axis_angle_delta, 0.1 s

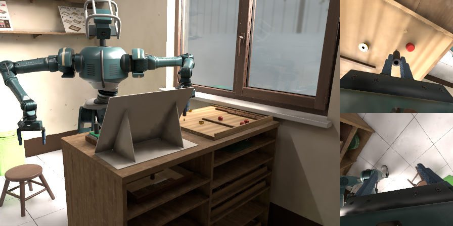R 281 -380 684, 0 0 -100, 0 -100 0, 110. L 284 469 860, 0 0 -100, -72 -70 0, 21. Base. Camera 1866 144 1244, -96 14 -25, 15 99 2

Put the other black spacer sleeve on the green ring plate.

left position: 0.4 -0.8 4.0; rotation: -0.08 0.06 -1.00 0.2; gripper: 1.4
